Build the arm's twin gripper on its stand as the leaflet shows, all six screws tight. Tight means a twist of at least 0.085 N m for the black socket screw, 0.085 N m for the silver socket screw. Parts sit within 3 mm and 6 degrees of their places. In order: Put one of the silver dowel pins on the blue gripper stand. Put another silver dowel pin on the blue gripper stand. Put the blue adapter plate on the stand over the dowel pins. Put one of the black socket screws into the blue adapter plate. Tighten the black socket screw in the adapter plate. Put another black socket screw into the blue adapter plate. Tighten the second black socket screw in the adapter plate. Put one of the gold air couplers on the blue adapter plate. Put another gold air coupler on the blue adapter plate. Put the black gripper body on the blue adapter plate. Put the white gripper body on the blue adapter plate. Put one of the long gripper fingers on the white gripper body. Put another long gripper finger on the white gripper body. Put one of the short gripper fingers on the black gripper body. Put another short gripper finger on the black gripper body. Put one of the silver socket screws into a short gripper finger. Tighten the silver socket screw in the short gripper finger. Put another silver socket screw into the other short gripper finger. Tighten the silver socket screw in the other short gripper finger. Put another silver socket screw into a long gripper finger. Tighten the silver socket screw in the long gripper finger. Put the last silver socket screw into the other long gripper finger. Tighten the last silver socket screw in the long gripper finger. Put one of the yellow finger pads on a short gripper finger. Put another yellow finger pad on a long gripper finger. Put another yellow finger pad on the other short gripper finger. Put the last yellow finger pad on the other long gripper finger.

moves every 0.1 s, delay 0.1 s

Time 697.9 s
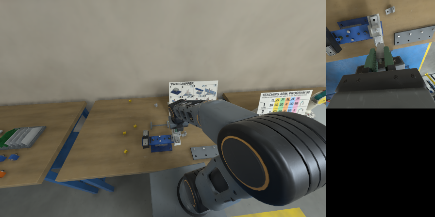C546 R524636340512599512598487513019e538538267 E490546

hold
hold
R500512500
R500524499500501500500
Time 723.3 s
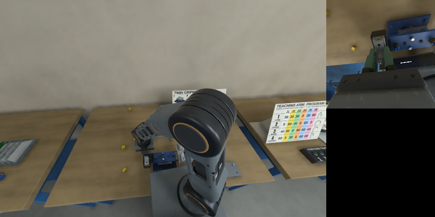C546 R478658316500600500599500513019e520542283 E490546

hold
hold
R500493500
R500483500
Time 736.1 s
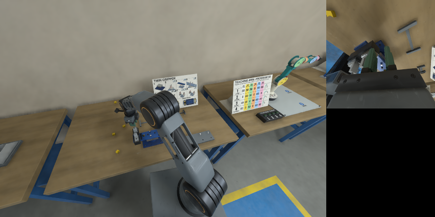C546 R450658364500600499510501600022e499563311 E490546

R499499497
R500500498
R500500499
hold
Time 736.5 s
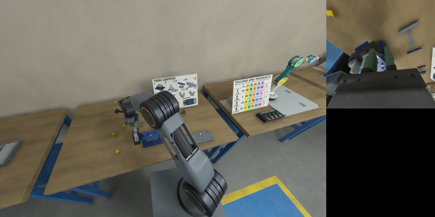C546 R450658363500600499510501600021e499563310 E490546

hold
R500500498
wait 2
R507501497
R515502496
R521502495
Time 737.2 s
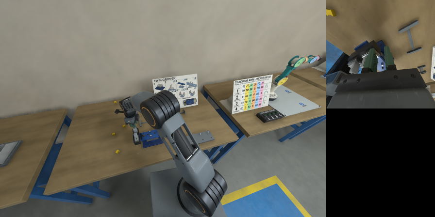C546 R452658363500600500510500600021e500563310 E490546

R520502496
R513502499
R504502501
R487500503
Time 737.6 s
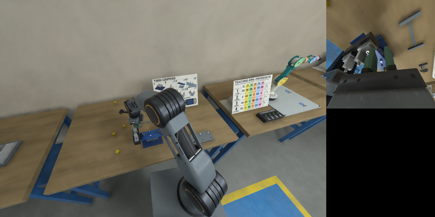C546 R458659362500600499510501599021e503560309 E490546

R474498503
R478498500
R493500497
R506500496
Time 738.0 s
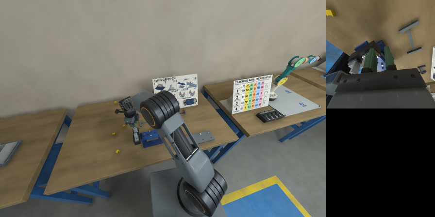C546 R451659363500600499510501600021e499563310 E490546

R514501496
R520501495
R521502496
R514502498
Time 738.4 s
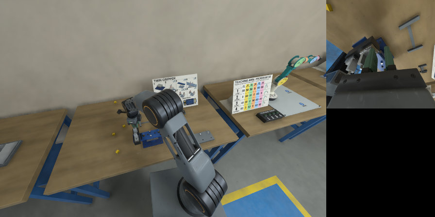C546 R455659362500600500510500600021e501561309 E490546

R504501501
R487500503
R475499503
R479499500
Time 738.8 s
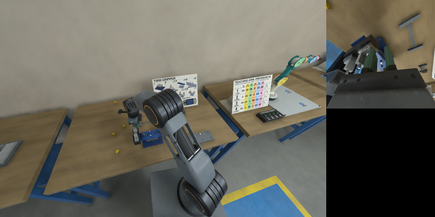C546 R454659363500600499510501600022e501561310 E490546

R493500497
R507500496
R514501496
R520501496
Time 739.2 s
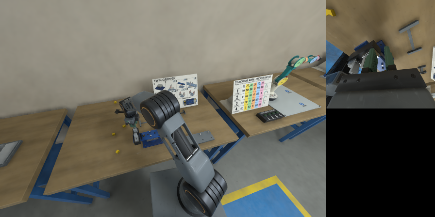C546 R452659362500600500510500600021e500563310 E490546

R521501496
R515501498
R504501502
R487500503
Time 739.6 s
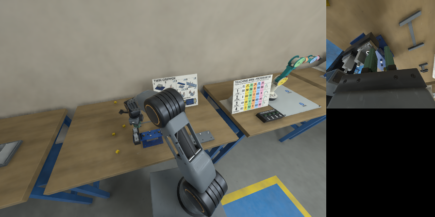C546 R458659362500600500510500600021e503560309 E490546

R475500503
R479500500
R493500497
R505500496
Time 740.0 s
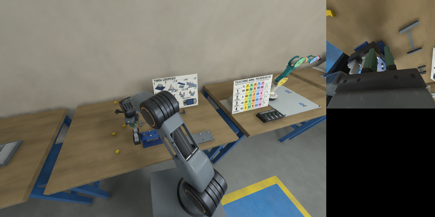C546 R450659363500600499510501600021e499563310 E490546

R512500496
R517500496
R518500496
R512500499
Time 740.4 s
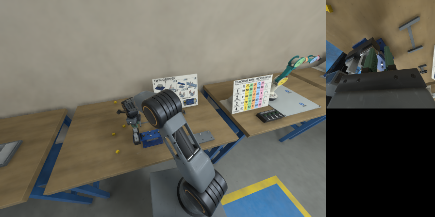C546 R455659362500600500510500600021e501561309 E490546

R504499501
R490498503
R479497503
R482499500
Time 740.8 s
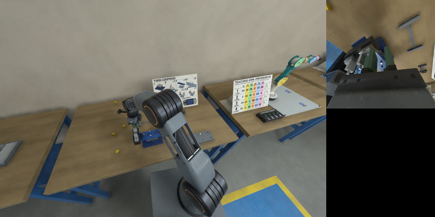C546 R453659363500600499510501600022e501561310 E490546

R493500497
R504500496
R508500496
R511501496
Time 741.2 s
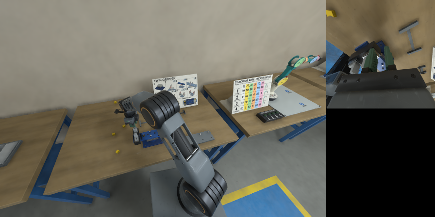C546 R451659362500600500510500600021e499563310 E490546

R511501497
R511501497
R512501496
R513501496
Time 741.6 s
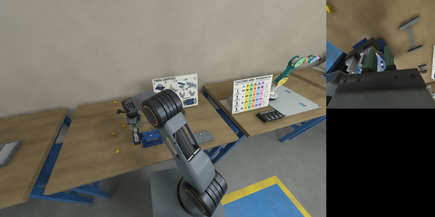C546 R454659362499600500510500599021e501561309 E490546

R513501496
hold
R505501497
hold
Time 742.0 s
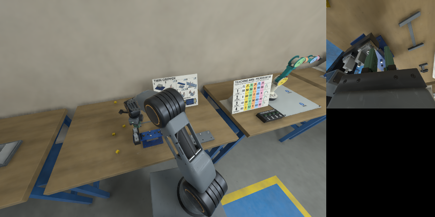C546 R457659362499600500510500599021e503560309 E490546

hold
R503501500
R503500502499500499500
R501495502499504499500
R497490502500511500500
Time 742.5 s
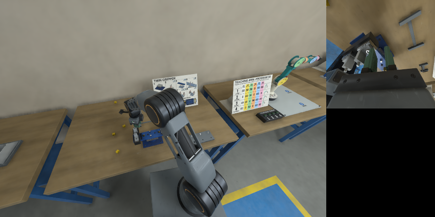C546 R458659363500600499511501599022e503560310 E490546

R491491500500524500500
R487495497500537500500
R487500493500544500500
R490503490500543500500
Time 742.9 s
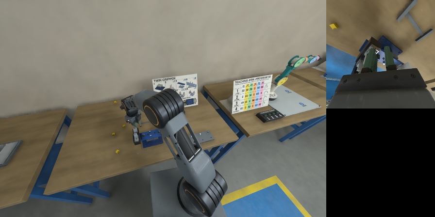C546 R454656362500600499549501587022e502560309 E490546

R494507491500531500500
R497510494500517500500
R499508498
hold
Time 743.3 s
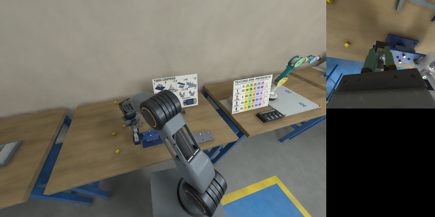C546 R451659359500600500578500562022e500561308 E490546

R501500500500500500500
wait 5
R501499500500500500478
hold
hold
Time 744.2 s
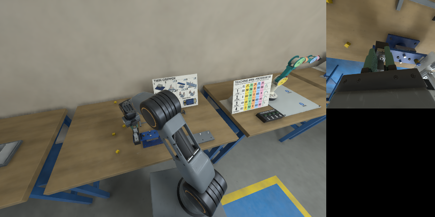C546 R452659359500600500578500562022e500561308 E490546

hold
hold
hold
hold
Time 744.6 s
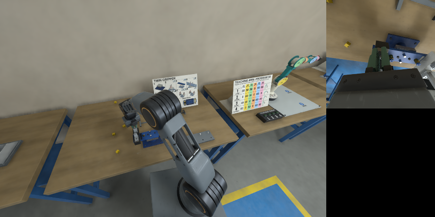C546 R452659359500600500578500562008e500561308 E490546

hold
R501501501500507500500
R502501502500518500500
R503501502500527500500
R503501502500530500500
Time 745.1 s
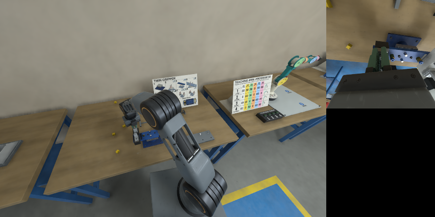C546 R452659359500600499585500553008e500561308 E490546

R503501502500530500500
R503501501500530500500
R503501501500531500500
R503501501501531500500
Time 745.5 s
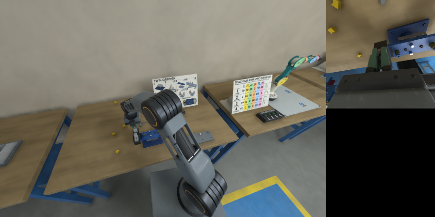C546 R453659360500600499599500513008e501561309 E490546

R503501500501525500500
R501501500500513500500
hold
hold
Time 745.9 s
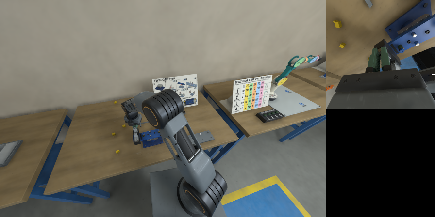C546 R454659359500600500598500481008e501560308 E490546

R500501501500500500510
R500501501500500500508
hold
hold
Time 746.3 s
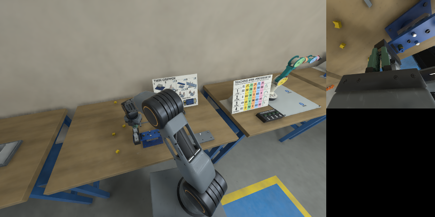C546 R454659360500600499598500480013e501560308 E490546

R499500500500497500500
R498499499500482500500
R496500500500466500500
R495500500501457500500
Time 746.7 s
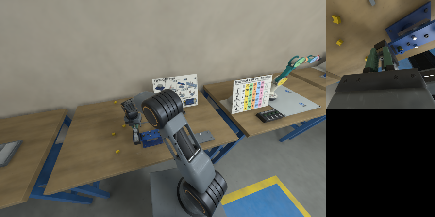C546 R454659359500600499600500497016e501560308 E490546

R495500499501455500500
R496499498500456500500
R497500498500458500500
R498500499500473500500
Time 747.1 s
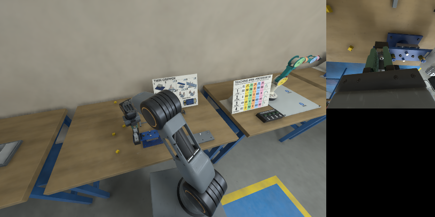C546 R452659359500600500582500558016e500561308 E490546

hold
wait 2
R500500500500500500484
hold
hold
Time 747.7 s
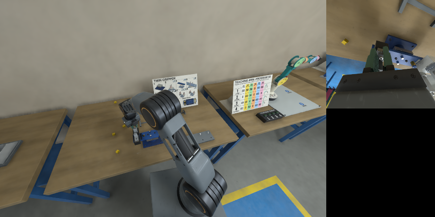C546 R451659359500600500571500570016e500561308 E490546

hold
R501500500
hold
R502500501500508500500
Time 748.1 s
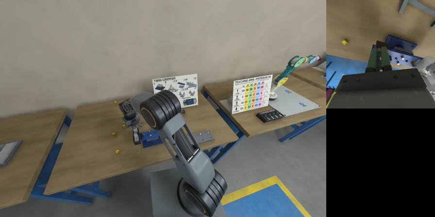C546 R451659359500600500571500570009e500561308 E490546

R503500501500521500500
R503500502500530500500
R504500502500533500500
R504500502500534500500
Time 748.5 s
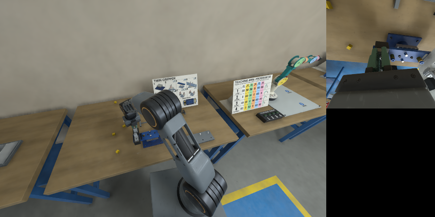C546 R452659359500600500586501551009e500561308 E490546

R504500501500533499500
R504500501500533499500
R504500501500534500500
R503500500500527500500
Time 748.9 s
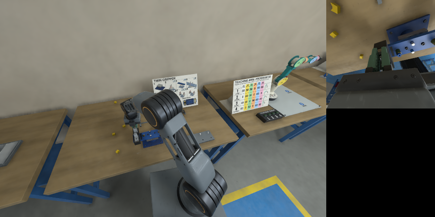C546 R454659360500600500600500504008e501560308 E490546

R501500500500514500500
hold
hold
R500500500500500500510
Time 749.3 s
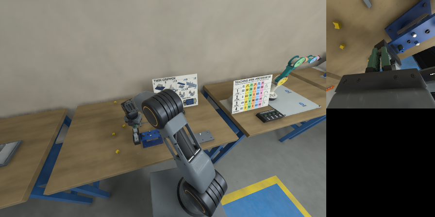C546 R454659360500600500598500480008e501560308 E490546

R500500500500500500508
hold
hold
R500498500
R501486499
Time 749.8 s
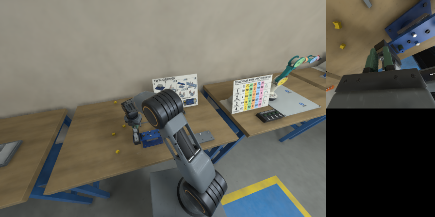C546 R454659360500600500598500480016e501560308 E490546

R504473497500499500500
R516467492500497500500
R528468486500496500500
R539476482500495500500
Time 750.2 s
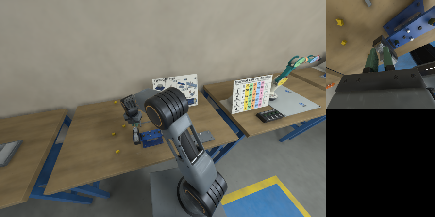C546 R457650358500600500598500482016e505555304 E490546

R547484480500495500500
R551493480500494500500
R552500483500494499500
R553505486499493499500
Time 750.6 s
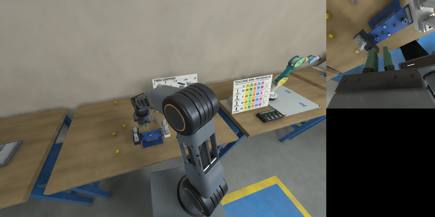C546 R475643350499600500599501489016e518545294 E490546

R555508488499493499500
R555510491500492500500
R554512493500492500500
R554515496500492499500
